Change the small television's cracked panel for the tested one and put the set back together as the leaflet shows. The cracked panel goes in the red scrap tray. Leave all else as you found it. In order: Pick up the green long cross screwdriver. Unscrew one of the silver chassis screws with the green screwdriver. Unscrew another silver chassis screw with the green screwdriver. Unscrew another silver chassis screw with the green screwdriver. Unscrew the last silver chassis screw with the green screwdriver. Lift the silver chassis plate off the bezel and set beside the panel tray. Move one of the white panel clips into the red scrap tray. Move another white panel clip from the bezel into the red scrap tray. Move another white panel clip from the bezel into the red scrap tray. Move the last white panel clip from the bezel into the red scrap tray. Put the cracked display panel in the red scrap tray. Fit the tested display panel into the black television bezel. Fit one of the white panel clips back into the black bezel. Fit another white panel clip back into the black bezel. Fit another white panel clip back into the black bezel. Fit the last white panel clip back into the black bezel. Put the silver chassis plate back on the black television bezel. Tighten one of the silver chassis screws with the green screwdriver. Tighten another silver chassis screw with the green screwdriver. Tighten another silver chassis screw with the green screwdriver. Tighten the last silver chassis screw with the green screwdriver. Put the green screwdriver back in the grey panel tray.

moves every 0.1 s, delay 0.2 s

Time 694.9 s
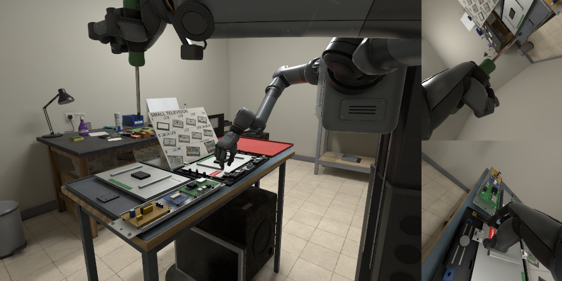C512 R513574482489599507425496434016t517525624i526570625m506544575r487540567e591483549 L449475350402513489510488401000t523465594i525456566m506461566r487462560e579479306

R499504501t501509498i499490498m500500499r500500499
R500504500t499494502i500505502m500500502r500500501
hold
R500501500
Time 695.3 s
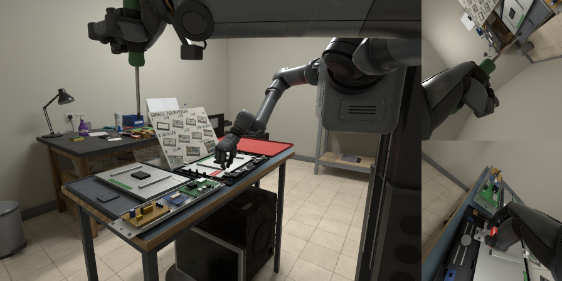C512 R512576483488599507425496434005t517531622i525562624m506544573r487540566e591485549 L449475350402513489510488401000t523465594i525456566m506461566r487462560e579479306

hold
hold
hold
R501501500
R501502500
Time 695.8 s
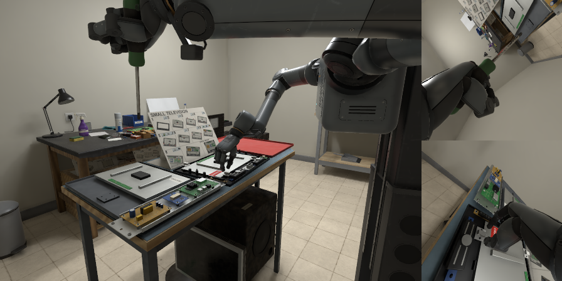C512 R512577482488599507425496434011t516527624i525565625m506544575r487540567e591485549 L449476350402513489510488401000t523464594i525456566m506461566r487462560e579479306

R500504500
R500505500
R500506500
R500506499
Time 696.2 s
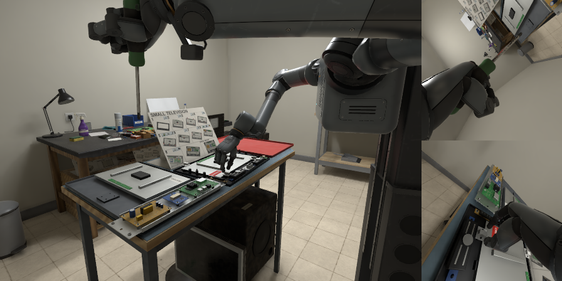C512 R512578482488599507425496434011t516527624i525565625m506544575r487540567e591486549 L449475350402513489510488401000t523464594i525456566m506461566r487462560e579479306

R500504499
R500502500
R500502500
hold
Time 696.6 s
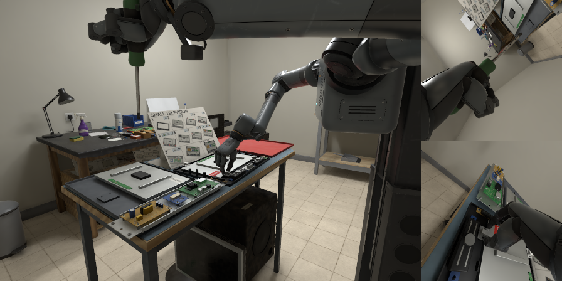C512 R512580482488599507425496434011t516527624i525565625m506544575r487540567e591488549 L449475350402513489510488401000t523464594i525456566m506461566r487462560e580479306

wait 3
Rt501504500i500498500
Rt500506500i499495500
Rt500506500
Rt500505500i500495500
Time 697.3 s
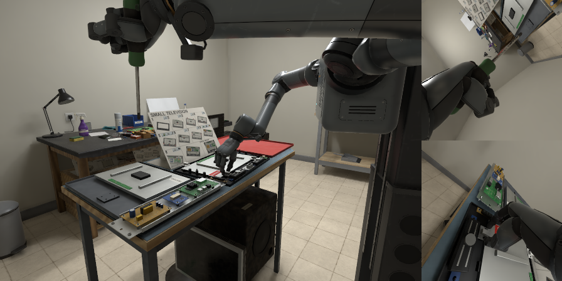C512 R512580482488599507425496434009t517529624i525564625m506544575r487540567e591489549 L449475350402513489510488401000t523465594i525456566m506461566r487462560e579479306

Rt500505500i499495500
Rt501505498i500495498
Rt502514495i499486494m500500497r500500498
Rt503523490i498478489r500500497
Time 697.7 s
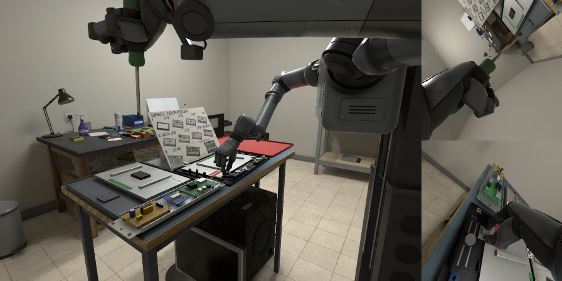C512 R512580482488599507425496434003t516533624i525560626m506544575r487540567e591489549 L449475350402513489510488401000t523465594i525456566m506461566r487462560e579479306

Rt503526489i498475488m500500497
Rm500500497r500500497
Rm500500497r500500497
Rm500500497
Rm500500497r500500497
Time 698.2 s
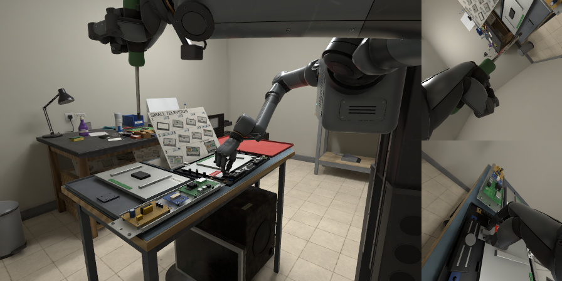C512 R512580482488599507425496434003t516533624i525560625m506544572r487540564e591489549 L449475350402513489510488401000t523464594i525456566m506461566r487462560e580479306

hold
Rm500500497r500500497
R500501501
Rm500500497r500501498
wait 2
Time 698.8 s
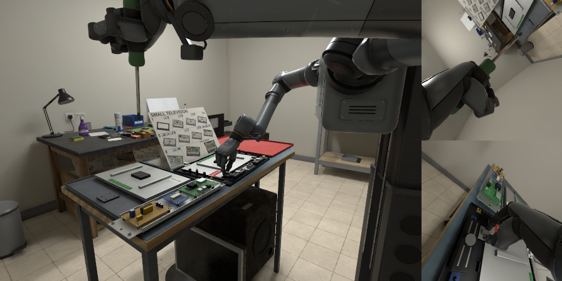C512 R512580482488599507425495434003t516533624i525560625m506544566r487540558e591489549 L449475350402513489510488401000t523465594i525456566m506461566r487462560e580479306

R500500501m500501499r500501499
hold
R500499500
R500498500
R499497501
hold
R499498501
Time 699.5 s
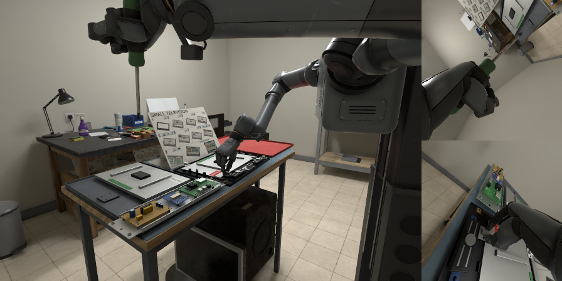C512 R512580482488599507425495435002t516533623i525559625m506545564r487542557e591489549 L449476350402513489510488401000t523464594i525456566m506462566r487462560e580479306

R500500501t504515494i499486493r500501500
hold
Rt505517493i499484492
hold
